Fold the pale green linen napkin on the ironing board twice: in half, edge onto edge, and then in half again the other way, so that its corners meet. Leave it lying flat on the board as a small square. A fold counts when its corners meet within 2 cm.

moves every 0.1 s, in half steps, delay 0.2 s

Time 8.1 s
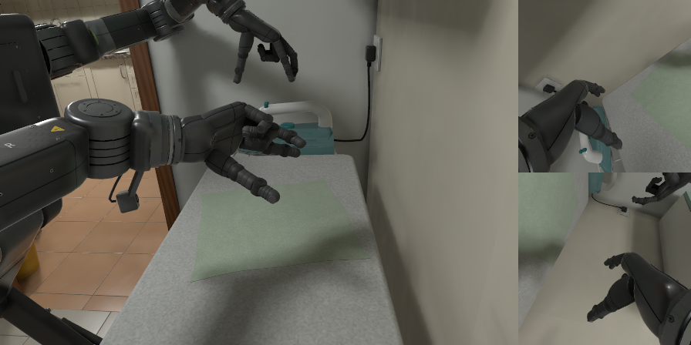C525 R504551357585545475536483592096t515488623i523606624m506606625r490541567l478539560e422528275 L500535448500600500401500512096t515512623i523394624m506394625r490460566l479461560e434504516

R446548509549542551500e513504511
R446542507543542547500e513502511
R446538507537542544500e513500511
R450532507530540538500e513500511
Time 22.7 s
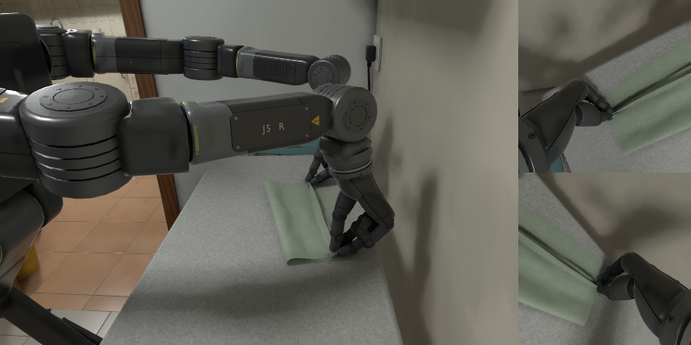C525 R527589367457590496590544508000t516539625i523549625m508549626r490543556l478542551e453527336 L524589429439579494422438492000t515461626i524452625m507451627r490457556l478458551e465525468

R504478500502500492500t499490500i500512500m499512500r500499504 L508478500503500488500t499511499i500486500m499489499r500501504l500501504e501480510
R504470500501500482500t499494500i500506500m499505500r500500502l500500502 L510470499503500476500t500506500i500493499m500495500l500500502
R496464496503500476500t500498500i500501500r500500502l500500502e493490422 L498462498502500466500t500502500i499498499m500499500r500500502l500500502
R484462497504500474500m500499500r500500502 L482460497504500462500r500500502
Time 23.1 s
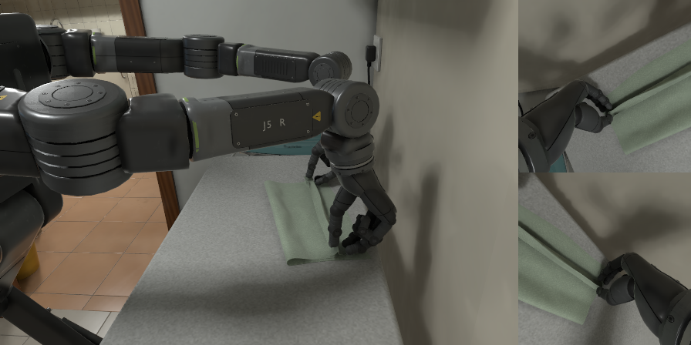C525 R527586367458591496590542509014t515533624i524561625m507562625r490541562l478540556e453526335 L525587429441580495420441492013t515467624i524439626m506438625r490459562l478460556e465524468

R472468496504500474500r500500502 L464466496504500462500i500501500m500501500r500500502
R462476496504500472500l500500501 L454474495504500462500r500500502l501500501
R454486495502500472500r500499501 L445486493504500462500
R452494497503500476500r500499501 L443492491502502464500r500501501
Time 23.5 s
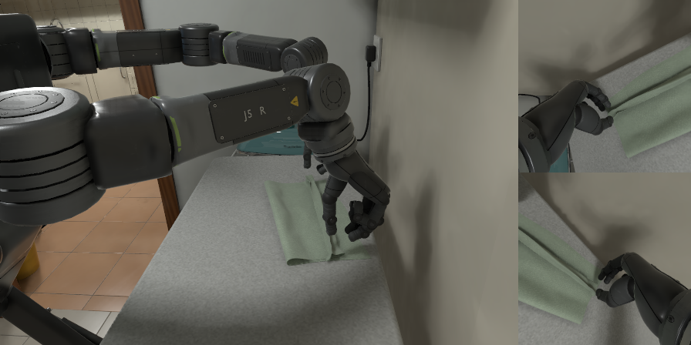C525 R526580367475597497596525510017t515531624i524562625m506562625r490541564l478540558e451525318 L524580429463593497408462491017t515469624i524437625m506437625r490459564l478460558e461518482

R466498498503500486500l501499501 L460496494501502478500r500501501l500501501
hold
hold
R500500500500500500500 L500500498
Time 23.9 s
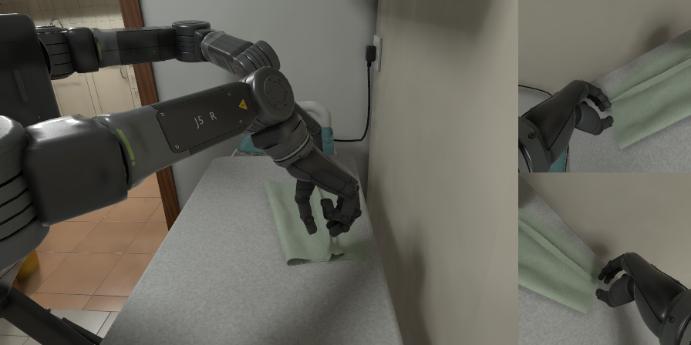C525 R519578366492600499599509510017t515531624i524562625m506562625r490540566l478540559e446526304 L515578428485599499402485491016t515469624i524438625m506438625r490460566l479461559e455518493

hold
hold
R496496498
hold
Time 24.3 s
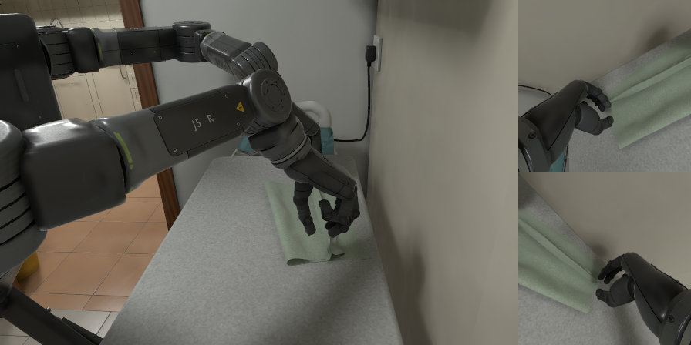C525 R519579366492600499599508510017t515531624i524562625m506562625r490540566l479539560e446526304 L515579428485599499402485491016t515469624i524438625m506438625r490460566l479461560e455518493

R496498498 L498500500500500498500
R486506499502500496500 L492508498502500492500
R474518500501500490500 L486522499503500486500
R464536500501500482500 L482536497503498476500e493516510
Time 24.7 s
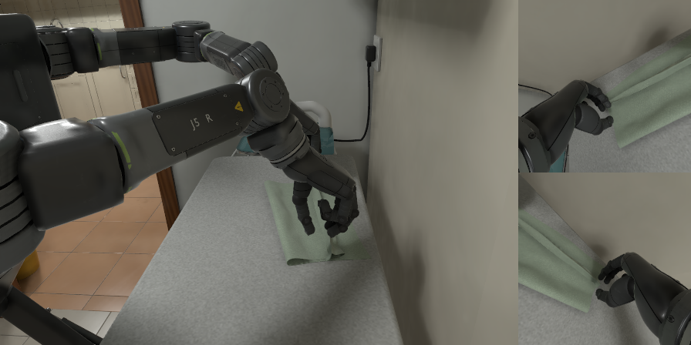C525 R519579366492600499599508510017t515531624i524562625m506562625r490540566l479539560e446526304 L515579428485599499401485491016t515469624i524438625m506438625r490460566l479461560e455518493

R462546500503498478500 L484546499502498470500
R474546502503498482500 L490540499502500474500
R492532500501500488500e490518493 L498530498501500482500
R502516502500500494500 L502514498501500490500
